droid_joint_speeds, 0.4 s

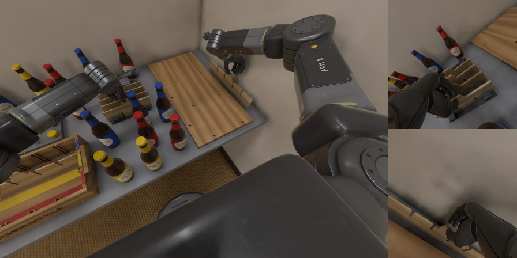R joints 92 42 -117 63 -119 82 -64, 569 -487 909, 1 -11 -99, 7 -99 11, 13, tips 15 35 123, 21 63 125, 4 63 125, -12 62 122, -28 65 109. L joints 77 17 -86 75 43 -70 69, 609 44 914, 0 0 -100, -100 -6 0, 8, tips 16 -38 123, 21 -60 125, 4 -62 125, -12 -62 122, -27 -63 109. Torso joints 331. Base. Head -26 57. Camera 65 -32 1407, 47 -23 -85, -43 -90 1

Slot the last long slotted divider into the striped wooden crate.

[-0.08, -0.04, 0.00, -0.07, -0.01, -0.06, 0.02, 0.85, -0.001, -0.019, 0.005, 0.000, 0.003, 0.003, 0.001, 0.004, 0.000, 0.000, 0.000, 0.000, 0.000, 0.000, 0.000, -0.06, -0.02, -0.01, -0.06, -0.05, 0.06, 0.00, 0.88, 0.000, -0.002, 0.001, -0.001, 0.001, 0.000, 0.000, 0.003, -0.001, 0.000, 0.000, 0.000, 0.000, 0.000, 0.000, 0.000, 0.000, 0.000, 0.000, 0.00, 0.00]
